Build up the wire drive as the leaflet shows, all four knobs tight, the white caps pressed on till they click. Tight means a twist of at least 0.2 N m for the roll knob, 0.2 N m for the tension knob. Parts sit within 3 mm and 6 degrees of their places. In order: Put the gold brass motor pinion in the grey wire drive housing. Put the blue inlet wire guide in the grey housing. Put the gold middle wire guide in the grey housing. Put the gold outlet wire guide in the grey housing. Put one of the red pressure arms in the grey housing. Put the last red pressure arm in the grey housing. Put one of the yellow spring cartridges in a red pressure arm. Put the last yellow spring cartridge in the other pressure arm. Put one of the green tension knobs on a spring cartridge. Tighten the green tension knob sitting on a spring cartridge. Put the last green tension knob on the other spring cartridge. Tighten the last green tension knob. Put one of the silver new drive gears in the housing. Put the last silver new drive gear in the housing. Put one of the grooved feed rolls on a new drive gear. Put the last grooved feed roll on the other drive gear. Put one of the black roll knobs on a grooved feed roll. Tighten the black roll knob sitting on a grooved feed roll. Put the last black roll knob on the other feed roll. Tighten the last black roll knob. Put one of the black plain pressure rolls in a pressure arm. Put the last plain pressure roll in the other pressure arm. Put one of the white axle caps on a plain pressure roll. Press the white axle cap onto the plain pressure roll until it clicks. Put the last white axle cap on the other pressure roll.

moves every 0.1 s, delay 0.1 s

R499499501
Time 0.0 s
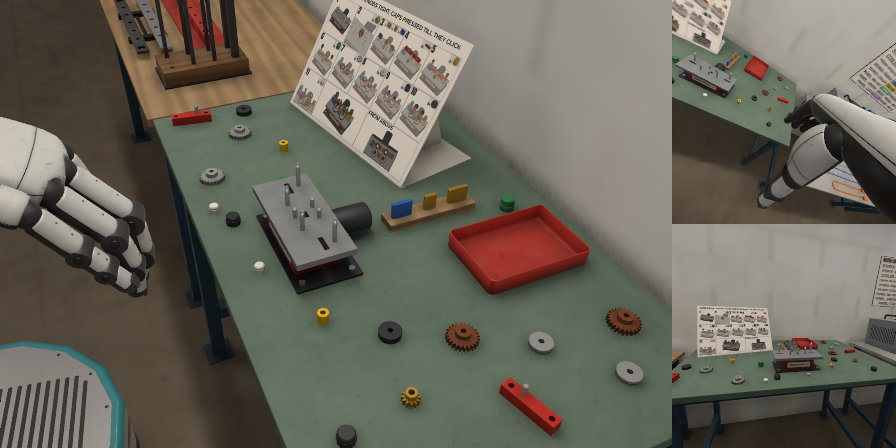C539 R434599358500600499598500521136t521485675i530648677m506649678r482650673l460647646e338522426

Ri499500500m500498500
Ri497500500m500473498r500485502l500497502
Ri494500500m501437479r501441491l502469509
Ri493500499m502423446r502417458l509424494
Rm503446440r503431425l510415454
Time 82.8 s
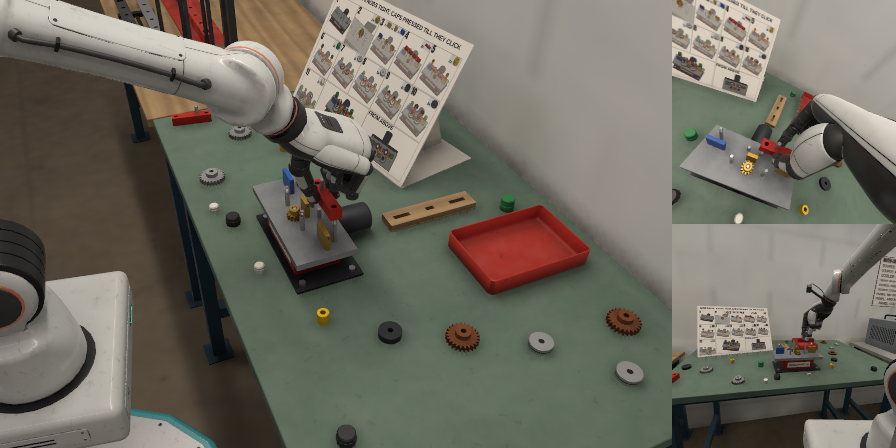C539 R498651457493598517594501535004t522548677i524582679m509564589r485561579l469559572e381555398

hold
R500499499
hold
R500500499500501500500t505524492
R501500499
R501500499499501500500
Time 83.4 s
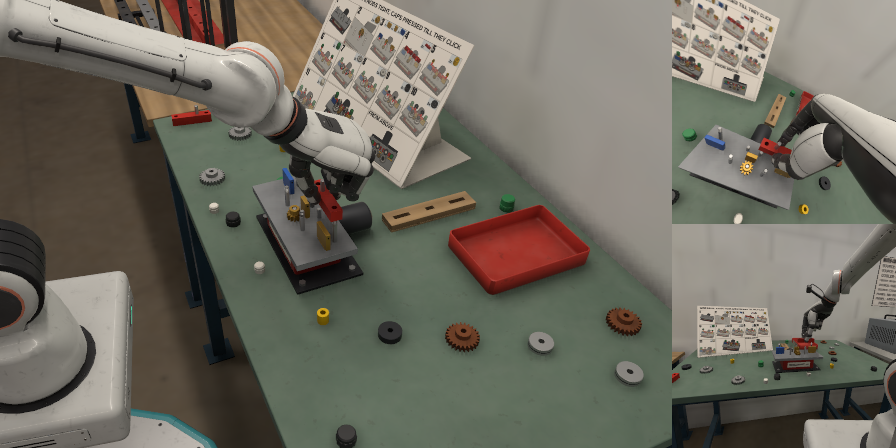C539 R498651457493598517594501534004t522548677i524582679m509564589r485561579l469559572e381555398

hold
hold
hold
R499500499500498499500
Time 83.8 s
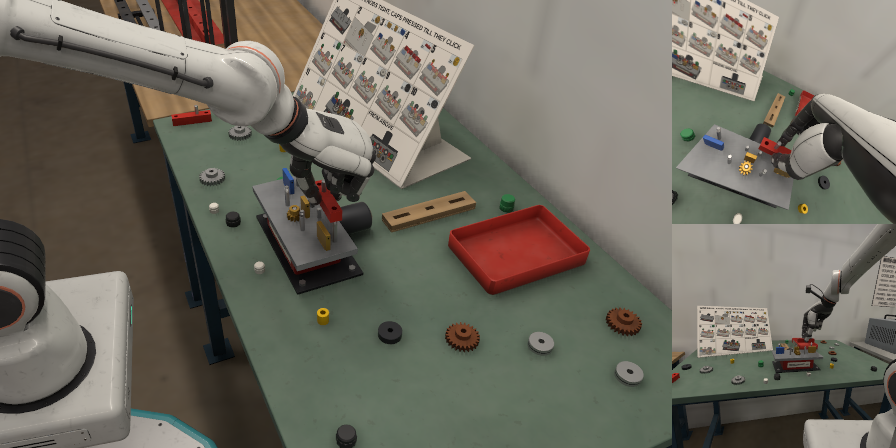C539 R499652457493598516594501533004t523548677i524582679m509564589r485561579l469559572e381555398

R499500499500497498500
R500500499500498499500
R500500499500499500500
R500501499
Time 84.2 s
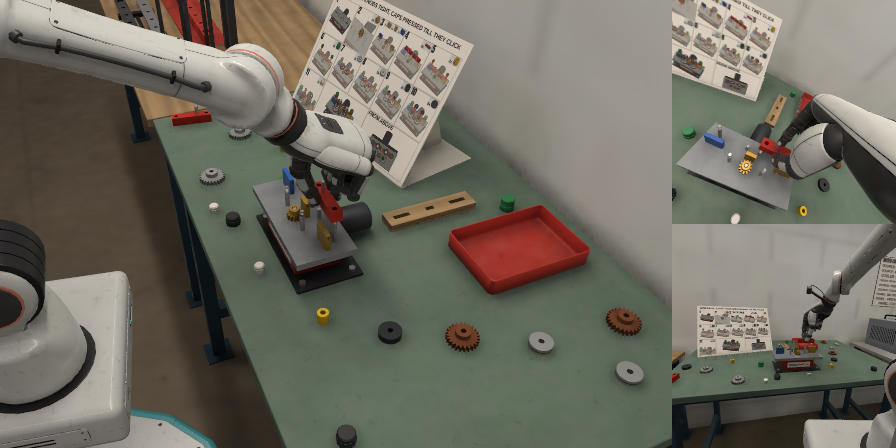C539 R499652457494599516593500536004t523548677i524582679m509564589r485561579l469559572e381555398

R500501500
R500502500
R500502499
R500502499
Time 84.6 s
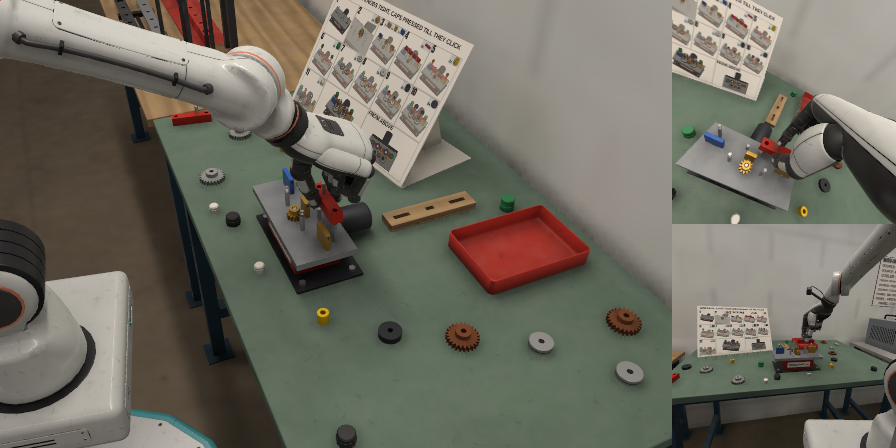C539 R499653457494599516593500536004t523548677i524582679m509564589r485561579l469559572e381555398

R500502499
hold
hold
hold
R499500499
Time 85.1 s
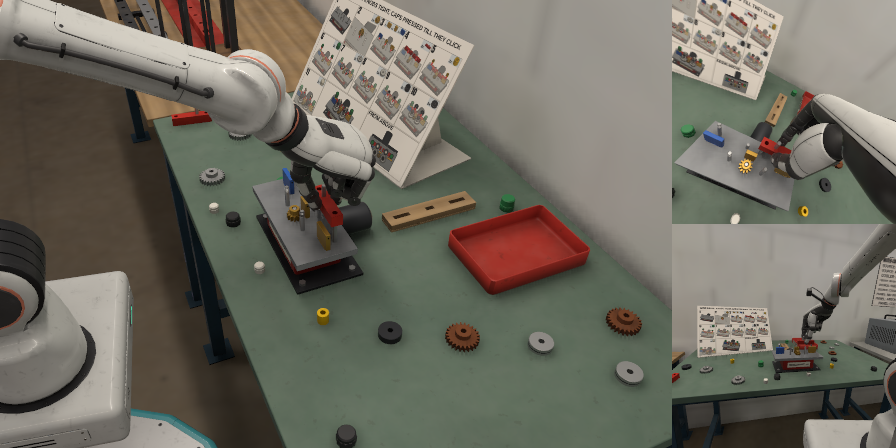C539 R499654457494599516593500536004t523548677i524582679m509564589r485561579l469559572e382555398

R499502500
R500503500
R500505499
R499506499
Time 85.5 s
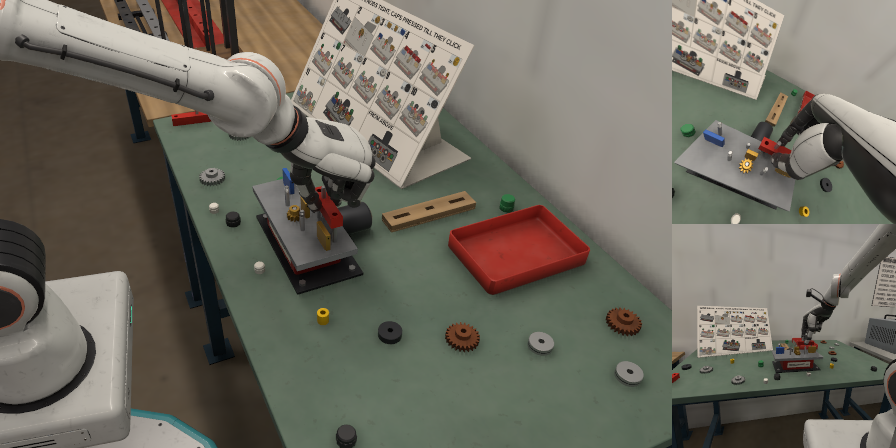C539 R499655457494599516593500536004t523548677i524582679m509564589r485561579l469559572e382555398

R499506499
R500506499
R500506499
R499504499
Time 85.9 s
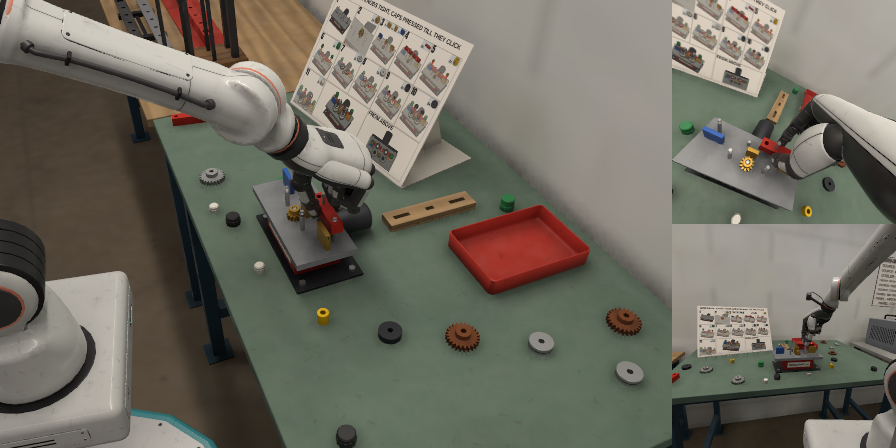C539 R499658457494598516593500536004t523548677i524582679m509564589r485561579l469559572e383555399

hold
hold
R500500500500499500500
R500500500500498500500
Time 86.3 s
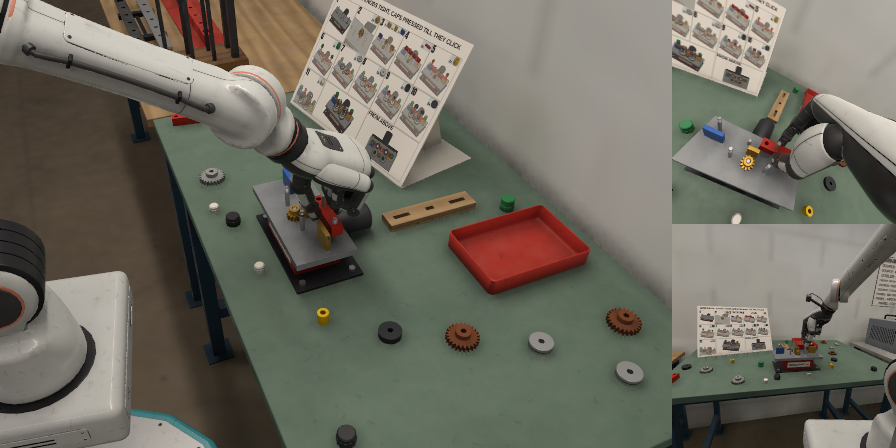C539 R498659457494599516593500537004t523548677i524583679m509564589r485561579l469559572e384555399

R500500499500498500500
R499500499
R499501499
R500501500
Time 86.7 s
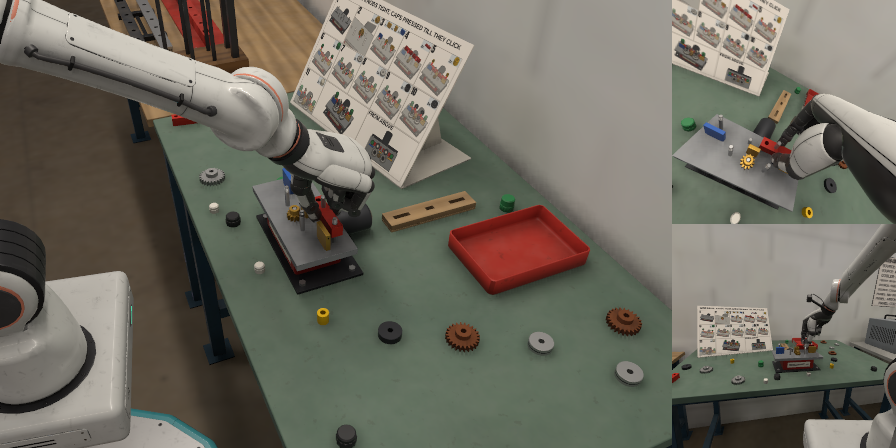C539 R498660457493599516592500539004t523548677i524583679m509564589r485561579l469559572e384554399

R500502500
hold
R499502499
R499502499
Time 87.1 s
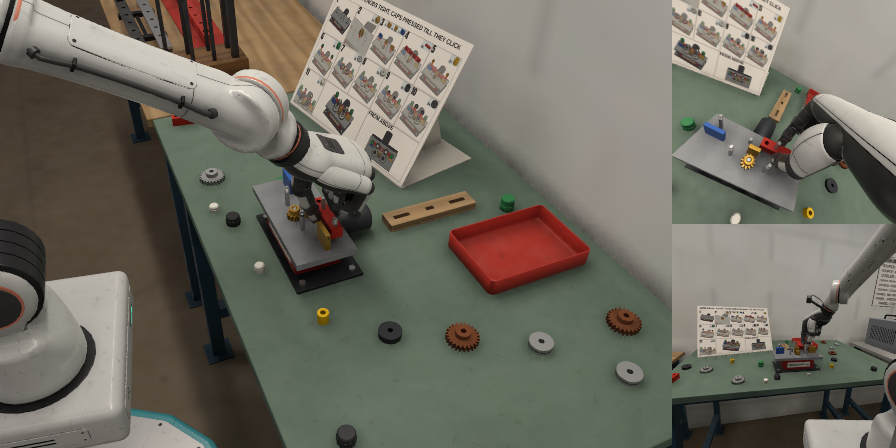C539 R498660457493599516592500539004t523548677i524582679m509564589r485561579l469559572e385554399

hold
R500500499
hold
hold
R499500499
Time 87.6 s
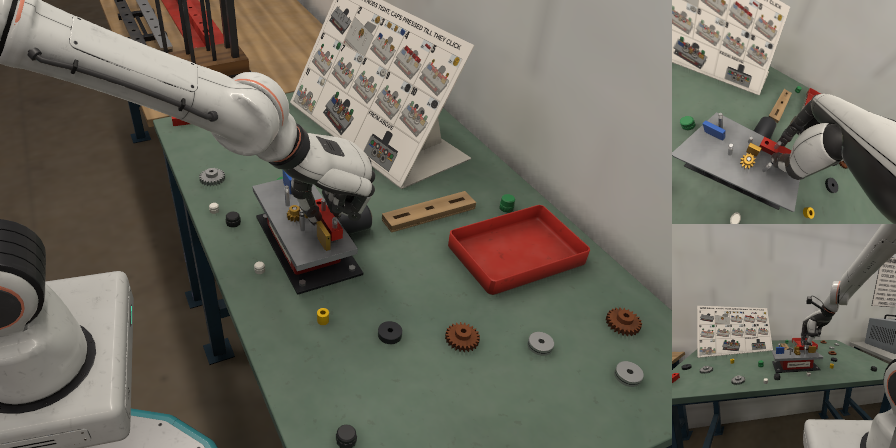C539 R498661457493599516592500539004t523548677i524583679m509564589r485561579l469559572e385554399

R499501499
R500502499
R500503499
R499503499
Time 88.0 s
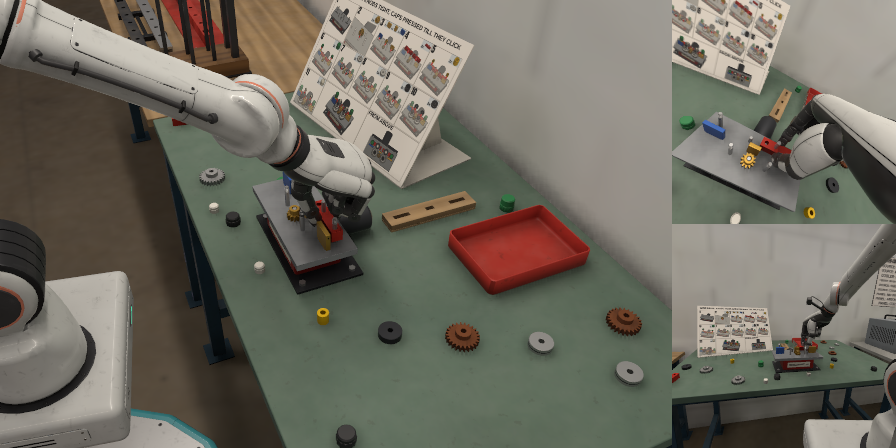C539 R498662457493599516592500539004t523548677i524583679m509564589r485561579l469559572e386554399

R499503499
R499503499
R499503499
R499502499
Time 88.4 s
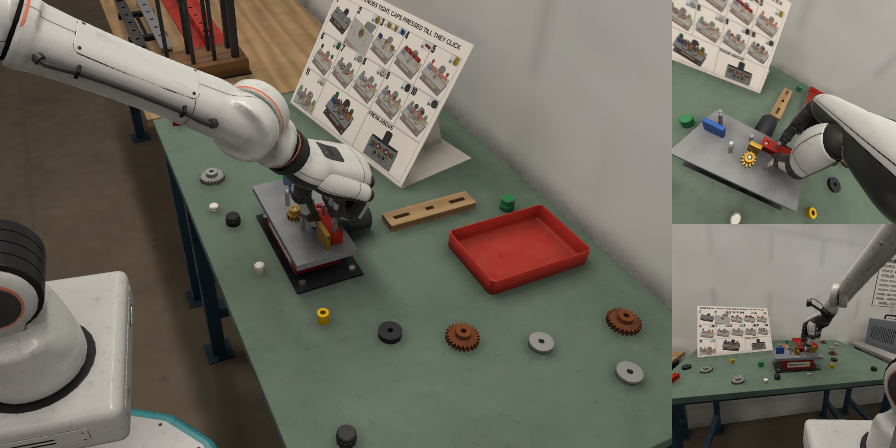C539 R498664457494599516592500539004t524548677i524583679m509564589r485561579l469559572e386554400

R499501499t502524492
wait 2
R499501499t501512496i501488496
Rt501500500i500499500l500500501
Rt500499500i500501500l500500501
Rt500498500i500501500l501500500
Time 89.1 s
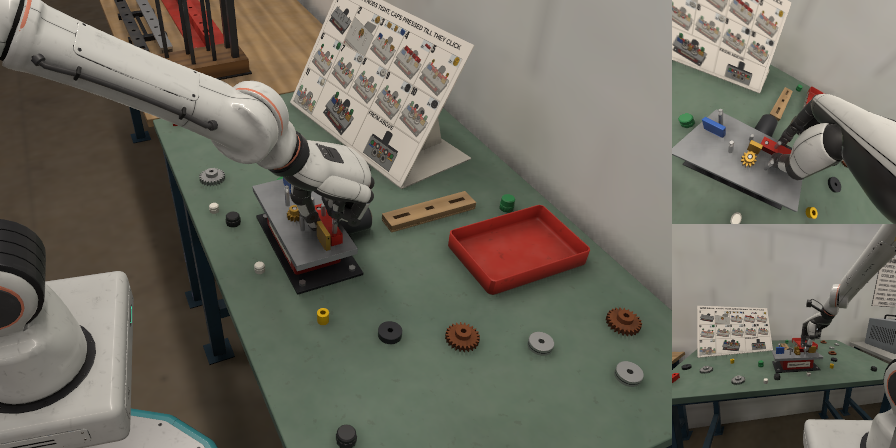C539 R498664457494599516592500539006t524547677i523584679m509564589r485561579l468559572e386554400

Rt500498500i500501500l501500500
Rt500497500i500502500
Rt499495500i499506499m500498506r501497504l501497503
Rt499496500i498506498m500499506r500498504l500498504
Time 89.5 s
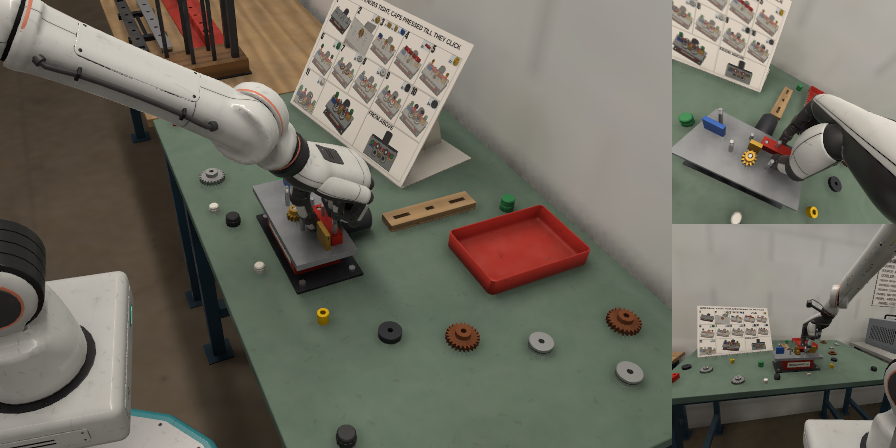C539 R498665457493599516592500539010t523544677i523587679m509564589r485561579l469559572e387554400

Ri498503499m499498511r500497509l501498508
Rt499499500i499500500m499500507r500500506l501500505
Rt499500500m499501506r500499504l501500503
Rm500500503r500500503l500500502
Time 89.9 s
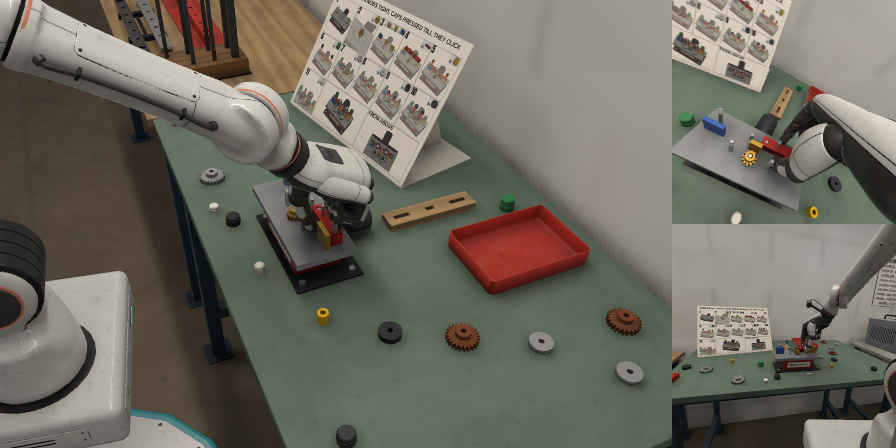C539 R498664457493599516592500539014t522541677i522592678m509562600r486558588l469557580e387554400

Rt500501500m500500503r500500503l500500502
Rt500502500m500500503r500500503l500500502
Rm500500503r500500503l501500502
R500497499r500499502
R500493499r500499502l501499501
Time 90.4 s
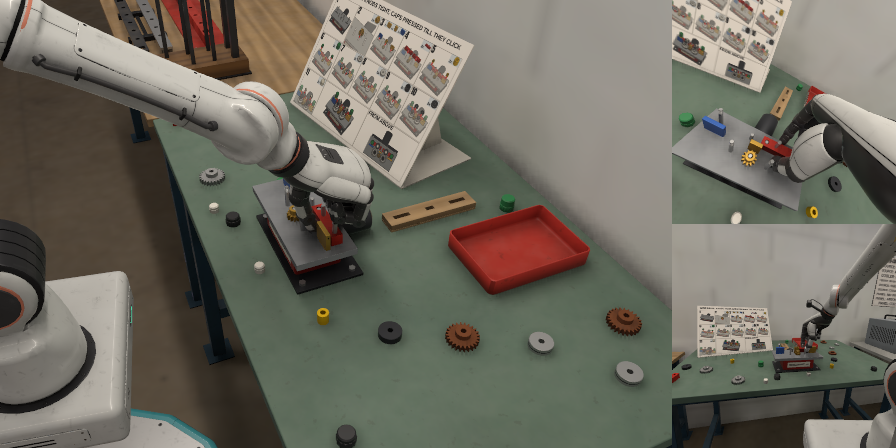C539 R498664457493599516592500539012t522543677i522591678m509562604r486558592l469557583e387554400

R500485500m500500501l500499501
R501477500l500499501
R500469501
R500460502
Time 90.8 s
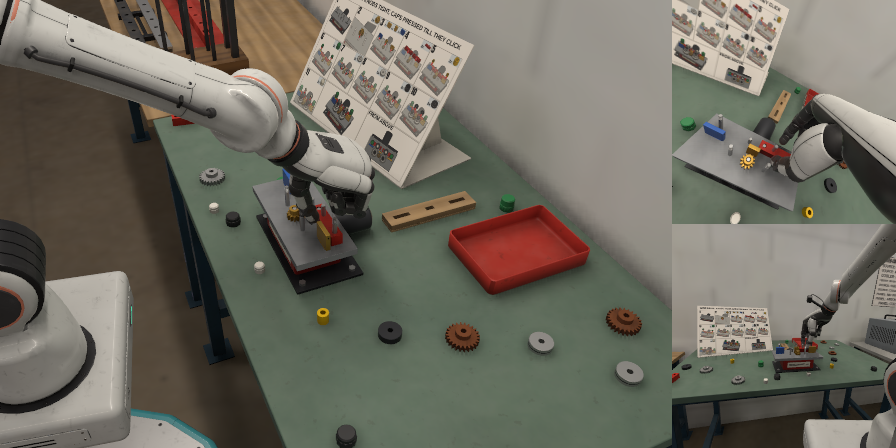C539 R498659457494599516592500539012t522543677i522591678m509561605r486557594l470556584e384555399

R493464510499496500500
R484475525497491499500
R476489537496487499500
R473498541496485498500
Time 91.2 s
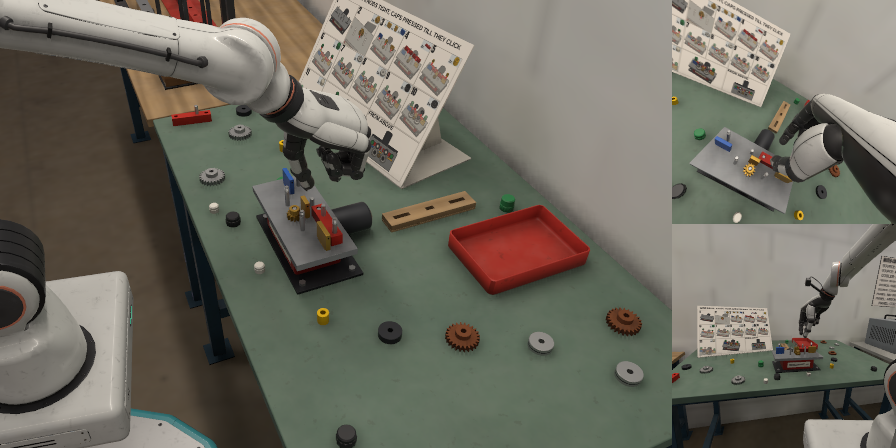C539 R495644462494599513590500544012t522543677i522591678m509561605r486557594l470555584e379555396

R471502542497485498500
R471502542497485498500
R471502543497485497500t499495500i499504500
R471503543498485497500
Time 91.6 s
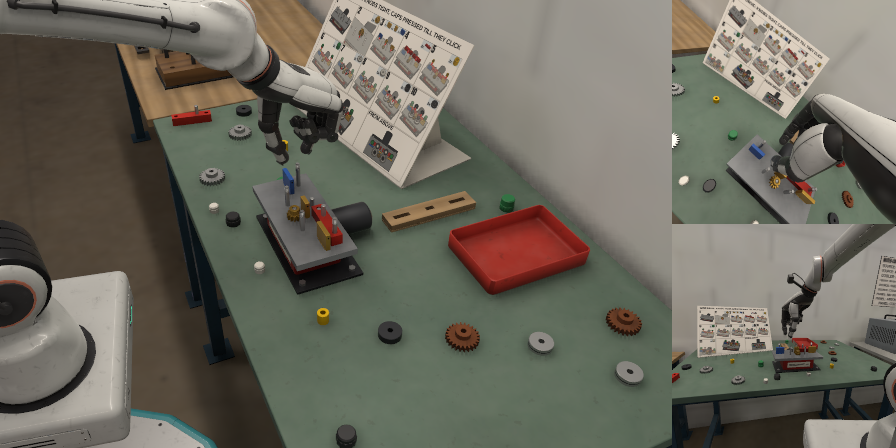C539 R483644480496600505578500563012t522543677i522591678m509561605r486557594l470555584e381555394

R470504543498485498500t500496500
R470505543498485498500i500502500
R469505543499485497500
R467503543499485497500
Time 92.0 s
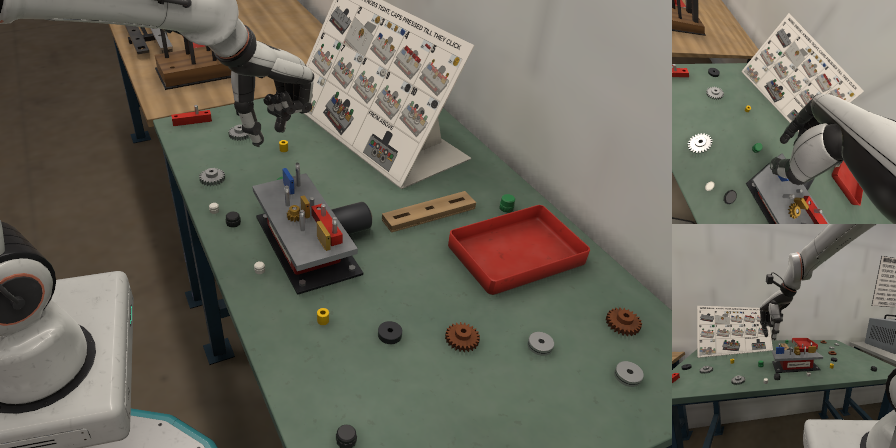C539 R471646499500600499562501578018t521538677i521594678m509562606r486557594l470555584e387554397

R468501543499485497500
R469501543500485497500
R469502543500485496500
R469503542500485496500
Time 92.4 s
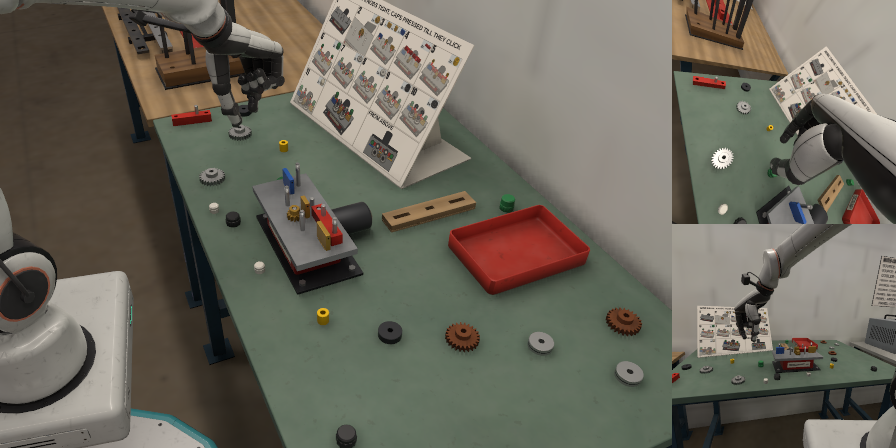C539 R458647518507600496543501590019t521538677i522595678m509562606r486557594l470555584e392554403

R470503542500485497500
R470502544500485497500
R470501544501485496500
R470502541501485496500
